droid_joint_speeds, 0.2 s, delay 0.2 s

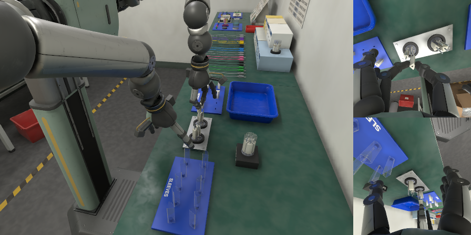R joints 108 52 -125 137 -46 -13 15, 398 -133 104, 17 33 -93, -89 46 0, 126, tips 0 -75 145, 23 74 147, 0 74 147, -23 74 147. L joints 108 14 -115 109 -68 9 -107, 459 46 118, 2 5 -100, -35 -93 -5, 7, tips 0 14 144, 23 -78 145, 0 -11 146, -23 -82 144. Torso joints 732. Base. Camera 560 -671 568, -21 79 -58, 97 24 -3

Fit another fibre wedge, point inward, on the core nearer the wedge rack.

[0.00, 0.00, 0.00, 0.00, 0.00, 0.00, 0.00, 0.00, 0.000, 0.000, 0.000, 0.000, 0.000, 0.000, 0.000, 0.000, 0.000, 0.000, 0.000, 0.000, 0.00, 0.00, 0.00, 0.00, 0.00, 0.00, 0.00, 1.00, 0.000, 0.000, 0.000, 0.000, 0.000, 0.000, 0.000, 0.000, 0.000, 0.000, 0.000, 0.000, 0.000, 0.000, 0.000, 0.00]
